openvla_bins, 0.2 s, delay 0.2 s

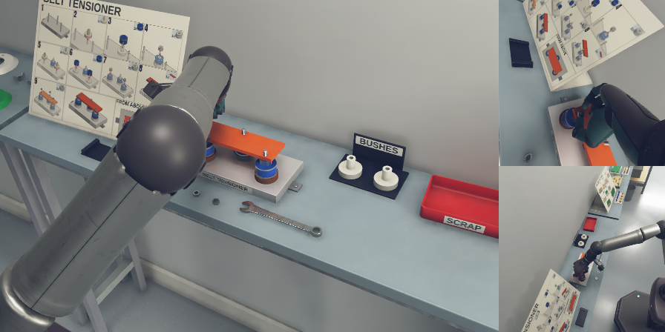R -96 -69 1154, 6 78 62, -23 -60 77, 10, tips 18 30 106, 17 64 108, 7 44 69, -10 41 60, -22 40 54. Base. Camera 1641, -6 -77 -64

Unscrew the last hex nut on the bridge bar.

127 128 128 131 178 171 25 128 128 128 128 128 128 128 128 128 128 128 129 128 128 128 128 128 128
